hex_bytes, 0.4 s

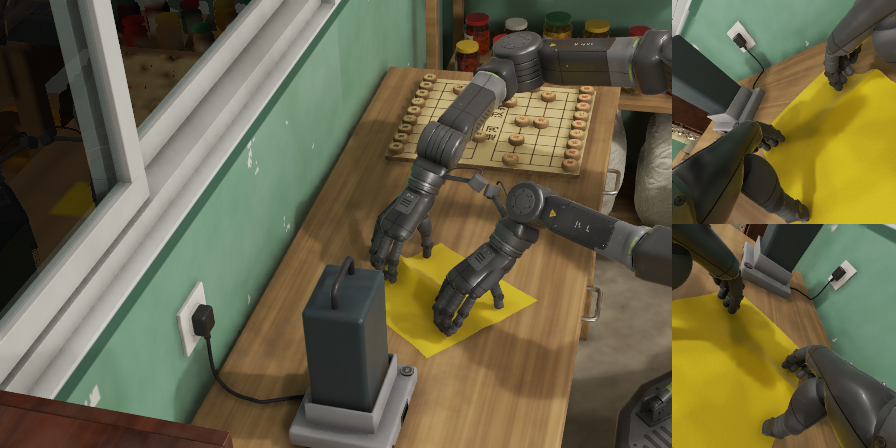R 53 1138 1496, -1 100 -1, -74 -1 -68, 80, tips 14 -1 125, 21 93 126, 4 95 125, -12 91 121, -28 92 108. L 146 1139 1352, -2 100 0, 92 2 38, 95, tips 15 11 123, 21 -98 125, 4 -99 125, -13 -98 122, -28 -99 105. Camera 1153, -4 57 82, 100 7 0

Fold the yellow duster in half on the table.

7FD8097A68008008002BF8008008008008008008017F17FF8017E08008007F38078007FE7A58008008001447FF7C480C800800800800800800800800800800800800
